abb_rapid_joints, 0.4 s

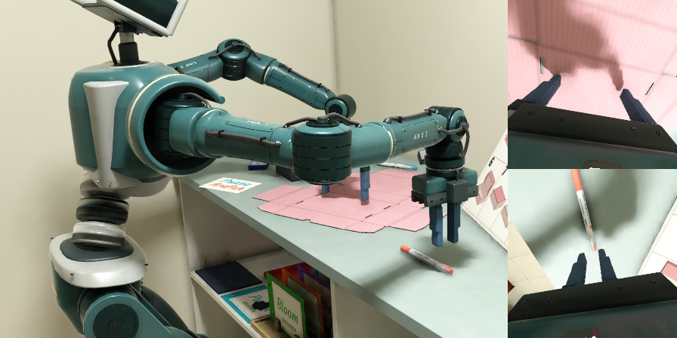R joints 82 71 -85 90 88 -88 -70, 458 -433 870, -1 0 -100, 100 -1 -1, 23. L joints 102 7 -126 69 116 -64 74, 535 43 828, 0 0 -100, 36 -93 0, 110. Torso joints 332. Base. Camera -323 -1408 1338, 38 89 -25, 91 -41 -8
T_ROB_R: MoveAbsJ [82.4,70.6,-85.5,90.3,87.7,-87.7,-69.7], vmax, fine, tool0;
T_ROB_R: g_MoveTo 23.5;
T_ROB_L: MoveAbsJ [102.3,6.6,-125.9,69.3,116.1,-63.7,73.7], vmax, fine, tool0;
T_ROB_L: g_MoveTo 110.0;
Set_torso [331.9];
Set_base [0.0,0.0,0.0];

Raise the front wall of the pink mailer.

T_ROB_L: MoveAbsJ [100.7,6.4,-126.2,68.8,115.1,-62.7,73.9], vmax, fine, tool0;
Set_base [-0.2,0.0,0.0];
